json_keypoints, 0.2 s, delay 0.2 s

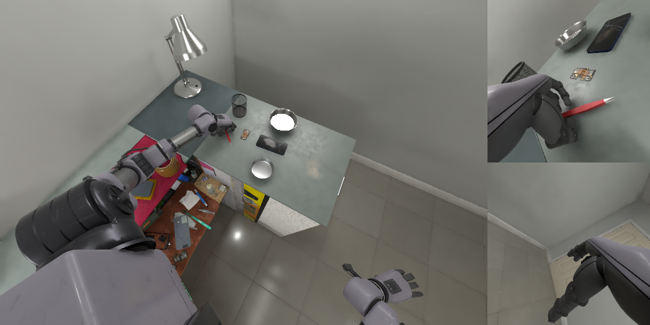R 534 -364 217, 26 -48 -84, 89 -21 40, 96, tips 15 -12 123, 26 105 124, 5 106 125, -16 106 122, -40 102 103. L 476 535 201, 1 0 -100, -100 6 -1, 12, tips 15 -28 109, 23 -65 109, 5 -44 74, -11 -40 66, -27 -38 59. Base. Camera 199 48 967, 28 34 -90, 78 -63 0
{"right": {"points": [503.1, -306.1, 317.2, 482.6, -352.2, 193.8, 586.2, -376.4, 240.1], "thumb": [15.0, -12.0, 123.1], "index": [25.9, 105.5, 124.4], "middle": [5.0, 106.2, 125.3], "ring": [-16.1, 106.2, 121.7], "little": [-39.7, 102.0, 103.2]}, "left": {"points": [474.3, 535.3, 321.4, 460.1, 536.0, 201.2, 491.7, 534.2, 201.6], "thumb": [15.2, -27.9, 108.5], "index": [22.6, -65.2, 109.3], "middle": [5.0, -43.9, 74.3], "ring": [-11.3, -40.3, 65.8], "little": [-27.1, -37.6, 59.1]}, "base": [0.0, 0.0, 0.000]}

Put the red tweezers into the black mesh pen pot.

{"right": {"points": [503.1, -306.1, 317.2, 482.6, -352.2, 193.8, 586.1, -376.3, 240.1], "thumb": [15.0, -11.9, 123.1], "index": [25.9, 105.4, 124.4], "ring": [-16.1, 106.2, 121.8]}, "left": {"points": [474.2, 535.5, 316.2, 460.1, 536.2, 196.0, 491.6, 534.4, 196.5], "thumb": [15.2, -28.2, 108.9], "index": [22.2, -64.9, 109.5], "middle": [5.0, -43.6, 73.7], "ring": [-11.6, -40.6, 65.2], "little": [-27.4, -38.4, 58.4]}, "base": [0.1, 0.0, 0.000]}
